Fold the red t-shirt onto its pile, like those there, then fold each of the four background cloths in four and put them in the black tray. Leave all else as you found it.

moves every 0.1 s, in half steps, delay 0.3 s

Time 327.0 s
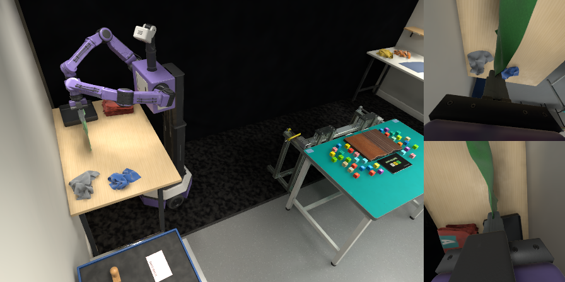C541 R296783653507599488411501455002e330697727 L324778594517594472589497545002e397727589

hold
hold
hold
hold
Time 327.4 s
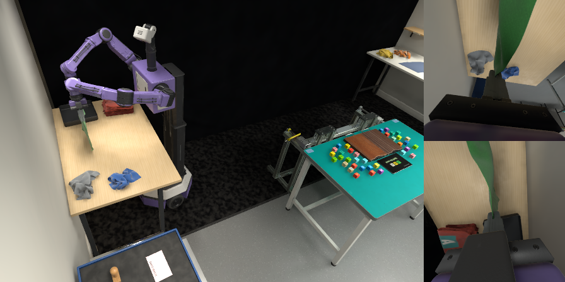C541 R296783653507599488411501455002e330697727 L324777594517594472589497545002e397727589

hold
hold
hold
hold
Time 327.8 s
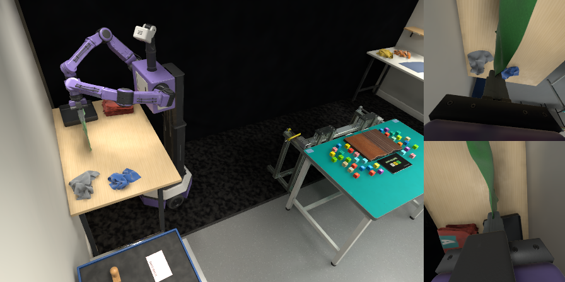C541 R296783653507599488411501455002e330697727 L324777594517594472589497545002e397727589

hold
hold
hold
hold
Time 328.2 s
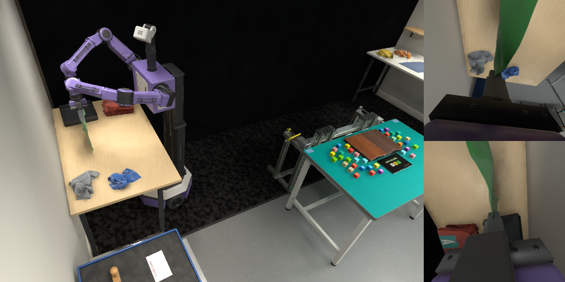C541 R296783653507599488411501455002e330697727 L324777594517594472589497545002e397727589

hold
hold
hold
hold
hold
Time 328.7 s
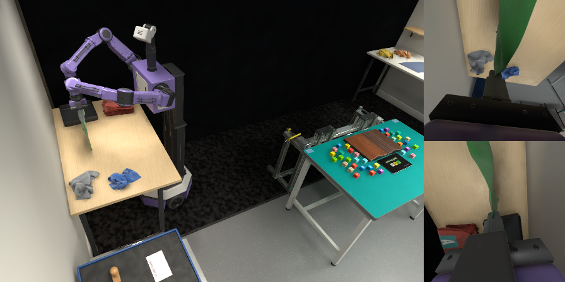C541 R296783653507599488411501455002e330697727 L324777594517594472589497545002e397727589

R508512506 L510512500502500502500
R515518511 L522520503504500502500
R527524517502500498500 L536528508508500502500
R539528522502500496500 L545532512510500500500
R549534526504500496500 L557538517512500499500
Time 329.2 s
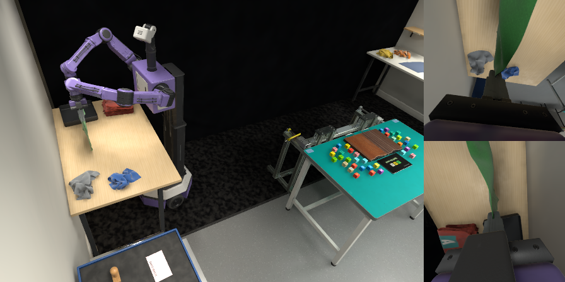C541 R297784654507599488411501455002e331696728 L325778594517595472589497545002e398728587

R555538531504500494500 L563542521512500499500
R558540533504500492500 L567542525510500497500
R560540535504500492500 L567542527508500494500
R562540537504498490500 L567542531506500490500
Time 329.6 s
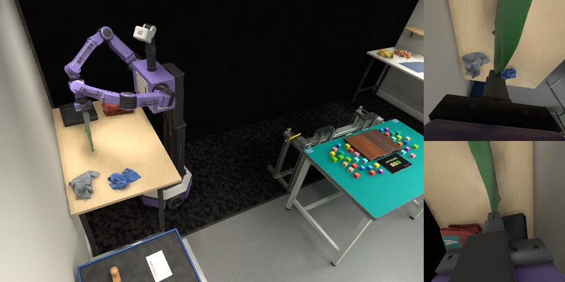C541 R304788658508599489411503455002e332695731 L333783596516596478589495545002e405731579

R564538539504498490500 L567540531506500490500
R564534539505500488500 L566538533507500488500
R564534537507500488500 L566538533507500488500
R564538535507500488500 L564538533507500486500
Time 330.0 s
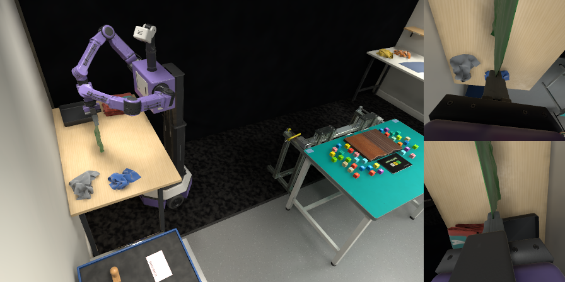C541 R315794664513599491411508455002e334693734 L345789600519597482589490545002e411734574

R562544535509500488500 L564542533507500486500
R560550533507500486500 L561548531507500486500
R556554533507500486500 L559552529507500486500
R554556533507500486500 L557556529507500486500
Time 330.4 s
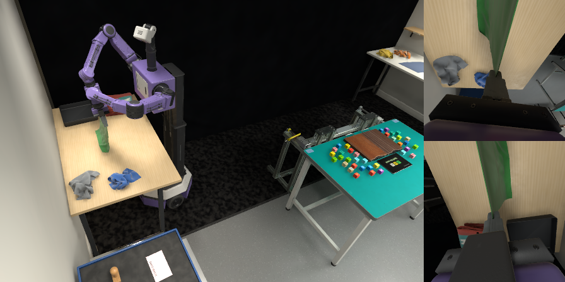C541 R326799670520598495412515456002e335693736 L356795606526596486588483544002e414737571

R554560533509500486500 L557560529507500486500e511542489
R552562533509500486500 L555562529509498486500
R551564531509500486500 L553564527509500486500
R547566528507500486500 L549566526509500486500
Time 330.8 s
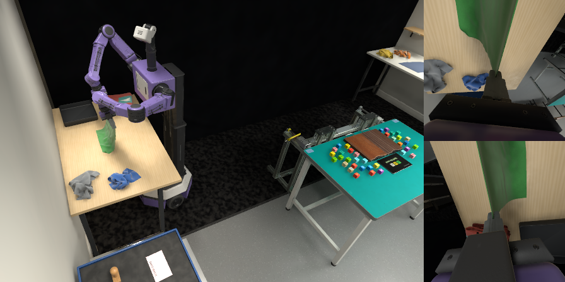C541 R337807676528596498413524457002e332695734 L367804611533594489586474543002e416743569

R545566526509498486500 L545566526507500484500
R541562524507498486500 L539562524507500484500
R535556522507500488500 L533558520507500486500
R527548517506500490500 L525548513506500490500
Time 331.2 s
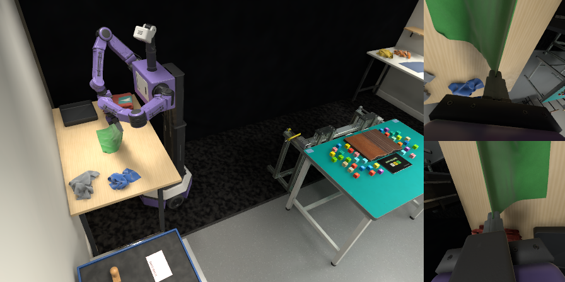C541 R346817681536593503416533458002e327699729 L376814616541591494584465542002e417750568

R521538513504500492500 L522540509504500492500
R512526507
L506516500
hold
